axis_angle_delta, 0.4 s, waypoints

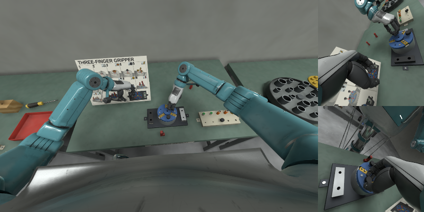R 429 -119 102, 1 1 -100, -77 64 0, 19, tips 15 30 124, 24 63 125, 6 64 125. L 466 139 171, 0 0 -100, -65 76 0, 30, tips 15 -24 124, 24 -70 125, 6 -69 125. Base. Camera 96 -5 650, 53 -4 -85, -8 -100 0

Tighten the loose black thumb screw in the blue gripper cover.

right position: -0.1 0.1 0.0; rotation: -0.08 0.05 1.00 6.7; gripper: 0.1; thumb: 0.1 1.5 -0.5; index: -0.1 -0.6 -0.2; middle: 0.0 -0.5 -0.2
left position: 0.0 0.0 0.0; rotation: -0.99 0.06 -0.15 0.1; thumb: 0.0 0.0 0.0; index: 0.0 0.0 0.0; middle: 0.0 -0.1 0.0
base: 0.0 0.0 0.0
